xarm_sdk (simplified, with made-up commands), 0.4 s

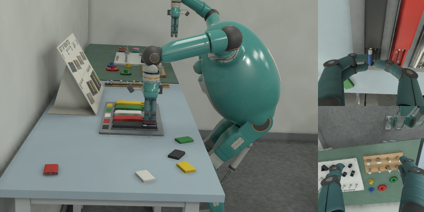R 283 -421 230, 0 0 -100, 0 100 0, 126, tips 0 -75 146, 12 74 147, -12 74 147. L 379 646 42, 0 0 -100, 7 -100 0, 12, tips 0 15 130, 12 -14 131, -12 -14 130. Base. Camera 347 2093 537, 0 -96 -29, -100 -2 6
right.set_servo_cartesian([283.0, -420.6, 229.7, -179.9, 0.0, -180.0])
right.set_gripper_position(850)
right.move_thumb(0.0, -74.9, 145.6)
right.move_index(11.5, 73.6, 146.7)
right.move_middle(-11.5, 73.6, 146.7)
left.set_servo_cartesian([379.3, 646.4, 42.0, -180.0, -0.1, 4.2])
left.set_gripper_position(81)
left.move_thumb(0.0, 15.5, 129.8)
left.move_index(11.5, -13.8, 131.0)
left.move_middle(-11.5, -13.6, 130.3)
base.move(0.0, 0.0, 0.0)

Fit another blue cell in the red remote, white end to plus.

left.set_servo_cartesian([378.8, 638.4, 62.9, -179.9, -0.1, 3.2])
left.set_gripper_position(83)
left.move_thumb(0.0, 14.8, 129.9)
left.move_index(11.5, -14.1, 130.9)
left.move_middle(-11.5, -13.3, 130.5)
base.move(-0.1, 0.2, 0.0)
